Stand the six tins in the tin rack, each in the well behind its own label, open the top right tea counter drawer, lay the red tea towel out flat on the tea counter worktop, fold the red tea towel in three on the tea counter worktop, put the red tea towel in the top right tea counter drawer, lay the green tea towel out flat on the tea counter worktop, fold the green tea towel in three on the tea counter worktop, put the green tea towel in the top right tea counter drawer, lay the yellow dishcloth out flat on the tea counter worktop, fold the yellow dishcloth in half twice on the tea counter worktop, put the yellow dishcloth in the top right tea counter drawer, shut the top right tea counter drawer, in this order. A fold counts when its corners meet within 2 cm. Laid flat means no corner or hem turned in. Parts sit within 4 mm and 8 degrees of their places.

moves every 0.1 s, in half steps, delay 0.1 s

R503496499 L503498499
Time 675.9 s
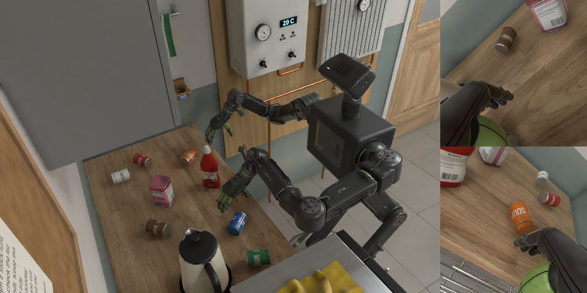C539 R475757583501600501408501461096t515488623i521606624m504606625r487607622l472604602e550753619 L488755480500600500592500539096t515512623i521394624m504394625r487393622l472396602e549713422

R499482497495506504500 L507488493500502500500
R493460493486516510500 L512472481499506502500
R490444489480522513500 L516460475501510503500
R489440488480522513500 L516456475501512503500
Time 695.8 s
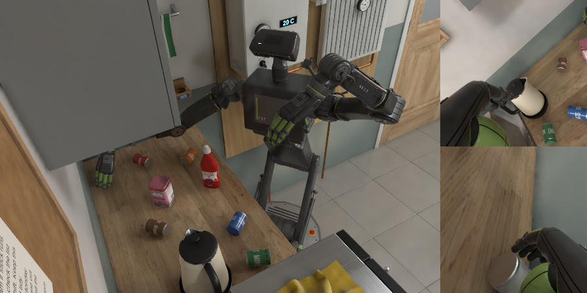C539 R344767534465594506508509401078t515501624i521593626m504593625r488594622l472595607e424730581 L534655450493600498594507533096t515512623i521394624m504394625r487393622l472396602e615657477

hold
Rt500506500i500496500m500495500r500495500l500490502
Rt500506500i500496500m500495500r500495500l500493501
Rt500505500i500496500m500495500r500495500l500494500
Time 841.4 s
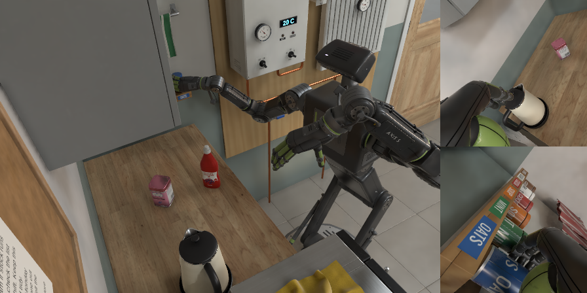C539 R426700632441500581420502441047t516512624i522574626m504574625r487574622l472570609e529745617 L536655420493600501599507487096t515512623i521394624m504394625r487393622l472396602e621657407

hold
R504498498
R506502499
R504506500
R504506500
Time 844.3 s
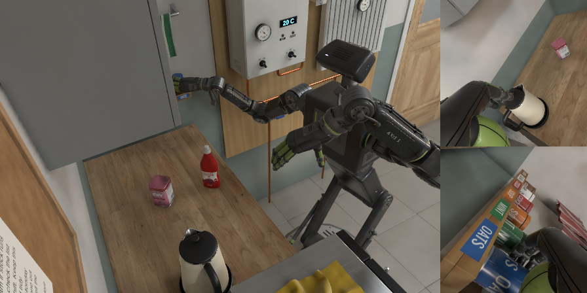C539 R427700631441500580420502441047t516512624i521574626m505574625r487574622l472570609e530746616 L537655419493600501599507487096t515512623i521394624m504394625r487393622l472396602e621657407

R503506499
R503508499
R503506499
R503508499
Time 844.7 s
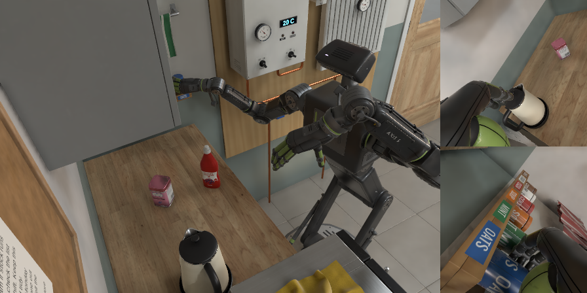C539 R427702631441500580420502441047t516512624i521574625m505574625r487574622l472570609e531747616 L537655420493600501599507487096t515512623i521394624m504394625r487393622l472396602e620657407

R503508499
R504506498t500534492r500495499
R504506498
R503506499
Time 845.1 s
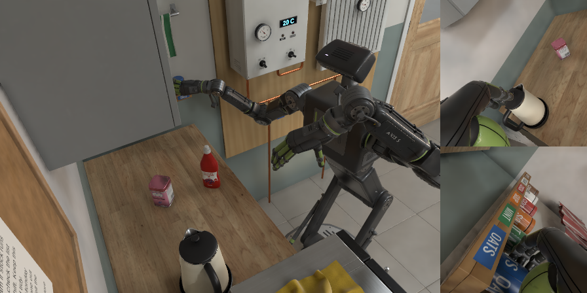C539 R427705631441500580420502441047t516512624i521574625m505574625r487574622l472570609e532749615 L536655420493600501599507487096t515512623i521394624m504394625r487393622l472396602e620657407

R503506499
R503506499
R503506499
R503508499
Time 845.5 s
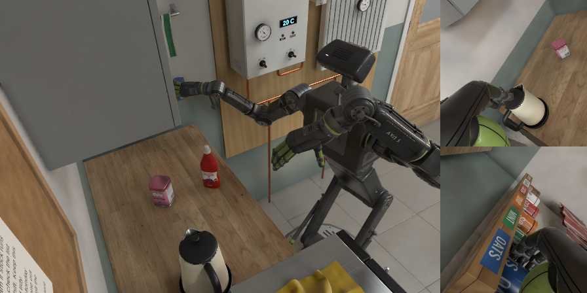C539 R427707631441500580420502441047t516512624i521574625m505574625r487574622l472570609e533750615 L537655420493600501599507487096t515512623i521394624m504394625r487393622l472396602e620657407

R503506499
R504506500
R503496499
hold
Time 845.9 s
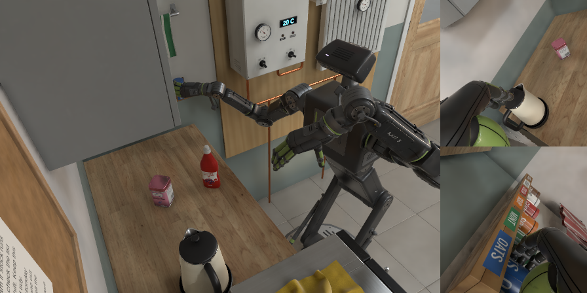C539 R427707631441500580420502441047t515512624i521574625m505574625r487574622l472570609e533750614 L537655419493600501599507487096t515512623i521394624m504394625r487393622l472396602e620657407

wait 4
Rt501519498i499490498m500495499r500497499
Rt500502500i500499500m500499500r500499500
Rt500498500i500502500m500502500r500502500l500502500
Rt500497500i500504500m500504500r500504500l500505500
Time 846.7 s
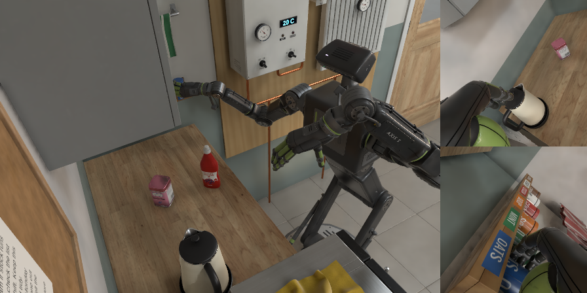C539 R427707631441500580420502441051t515510624i521575626m504575625r487575622l472570609e533750614 L537655419493600501599507487096t515512623i521394624m504394625r487393622l472396602e620657407

Rt500495500i500509500m500508500r500509500l500513500
Rt500497500r500508500l500513500
Rt500501500
Rt500503500i500501500l500504500
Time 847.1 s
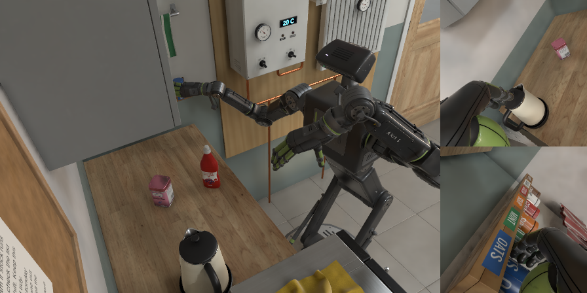C539 R427707631441500580420502441062t515506624i521584626m504582625r487584622l472584609e533750614 L537655420493600501599507487096t515512623i521394624m504394625r487393622l472396602e620657407

R514494490t500503500
R533490466t500502500
R543488447t500498500i500503500m500504500r500504500l501501500
R537492436
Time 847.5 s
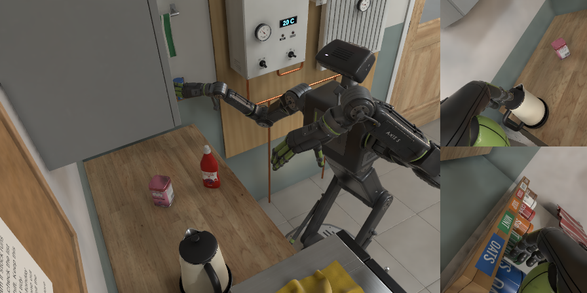C539 R432706625440500580420502440061t515509624i521584626m504584625r487585622l472586609e534752613 L536655420493600501599507487096t515512623i521394624m504394625r487393622l472396602e620657407

R526500432t500491500i500509500m500509500r501509500l501506499
R514512429
R507514440t500495500l500504499
R505506470l499503499
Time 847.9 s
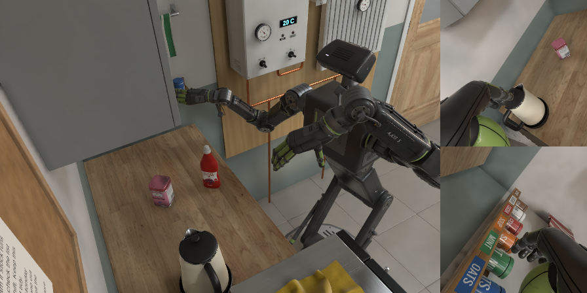C539 R435708610441500580420502441077t515501625i521593626m504593625r488594622l473592608e533756607 L536655419493600501599507487096t515512623i521394624m504394625r487393622l472396602e620657407

hold
hold
hold
hold
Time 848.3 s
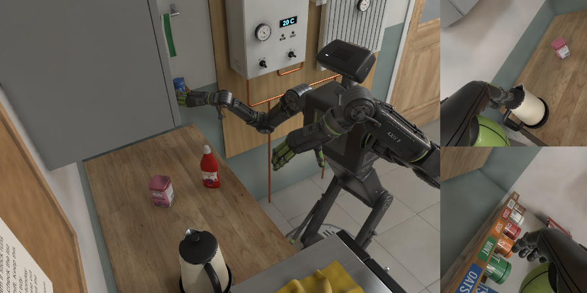C539 R435708609441500580420502441078t515500625i521593626m504593625r488594622l472594607e533756606 L537655420493600501599507487096t515512623i521394624m504394625r487393622l472396602e621657407

hold
R500498500
hold
R502498501
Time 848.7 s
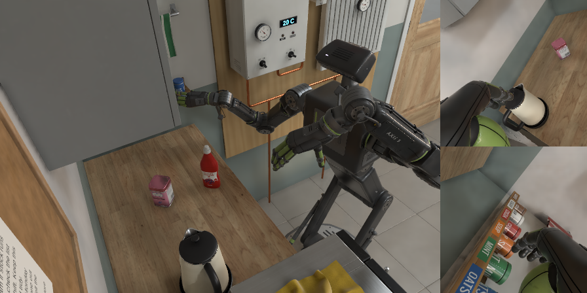C539 R435708609441500580420502441078t515500625i521593626m504593625r488594622l472594607e532756606 L537655419493600501599507487096t515512623i521394624m504394625r487393622l472396602e620657407

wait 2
R503498499
R502498497 B500500499
R500498493 B500500498
R501498491500498500500 B501500496
R500498488 B501499495
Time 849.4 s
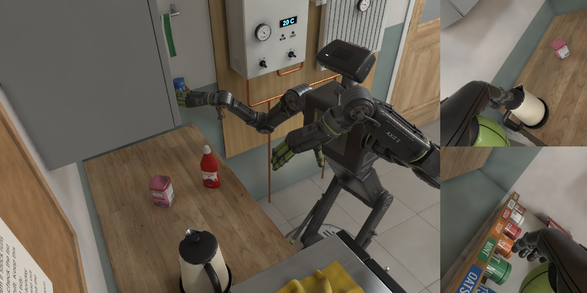C539 R435708609441500580420502441078t515500625i521593626m504593625r488594622l472594607e532756606 L536655420493600501599507487096t515512623i521394624m504394625r487393622l472396602e620657407

R498496485500498500500 B501499494
R496498483500496500500 B501499493
R497498482 B502499491
R498498477500496500500 B502499490
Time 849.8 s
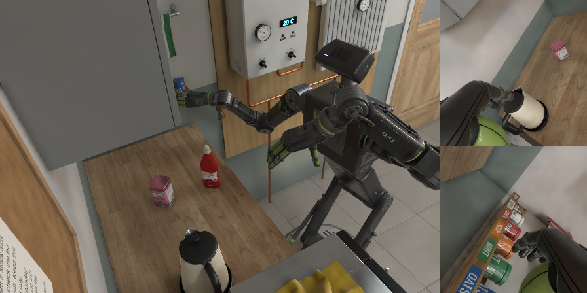C539 R435708609441500580420502441078t515500625i521593626m504593625r488594622l472594607e532756607 L533655421493600502599507484096t515512623i521394624m504394625r487393622l472396602e616657407

R494496475500496500500 B502499489
R495496471500494500500 B502499487
R495496471500494500500 B503498486
R492498467500494500500 B503498485
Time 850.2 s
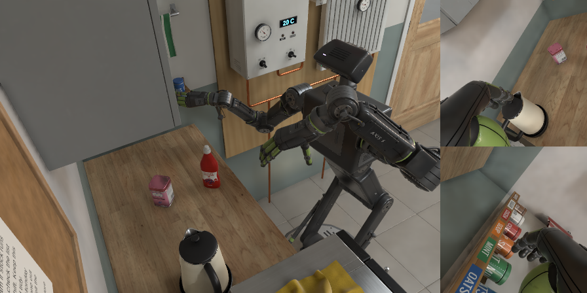C539 R435708609441500581420502441078t515500625i521593626m504593625r488594622l472594607e532755608 L528655424493600502598507481096t515512623i521394624m504394625r487393622l472396602e611657406

R491498466500494500500 B503498485
R491498461500492500500 B503498484
R492496460499492502500 B503498482
R493496458499492502500 B503498481
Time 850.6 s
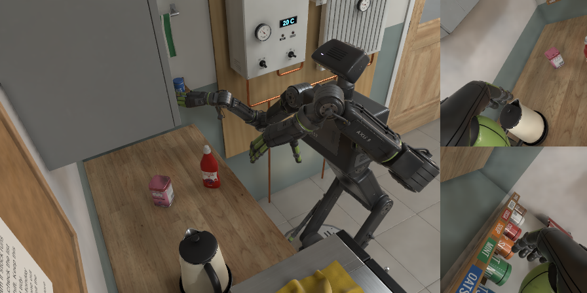C539 R435708609441500580420502441078t515500625i521593626m504593625r488594622l472594607e531755610 L521655428493600502597507476096t515512623i521394624m504394625r487393622l472396602e603657406

R491498457500492500500 B504498481
R489498453500492500500 B504498480
R487498452500492500500 B504498479
R489498450500492500500 B504498478
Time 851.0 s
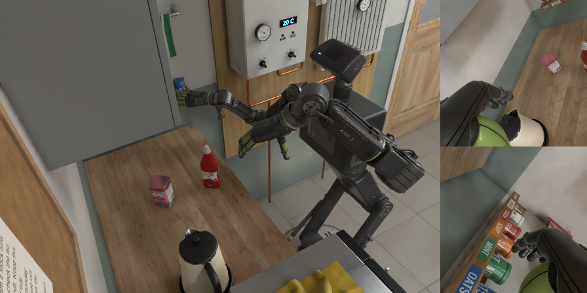C539 R435708609441500581419502441078t515500625i521593626m504593625r488594622l472594607e531755610 L513655433494600503595507470096t515512623i521394624m504394625r487393622l472396602e594657406

R491498450500490500500 B504498478
R490498449500490500500 B504497477
R489496446502490501500 B504497477
R486496447500490500500 B504497476
